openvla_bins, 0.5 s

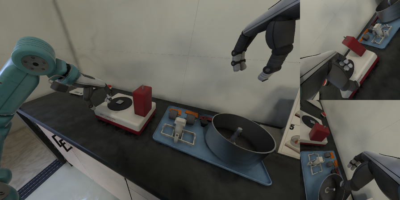R 236 -71 235, 20 80 57, -7 -57 82, 48, tips 15 15 124, 21 78 126, 4 79 125. L -204 14 414, -5 81 58, -61 44 -66, 48, tips 15 -15 124, 21 -78 125, 4 -79 125. Base. Head 25 32. Camera 446, 0 -85 -53

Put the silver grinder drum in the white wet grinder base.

182 179 155 132 96 82 134 128 128 128 128 128 128 128 128 128 224 141 125 149 182 180 134 128 128 128 128 128 128 128 128 128 128 128 128 128 128
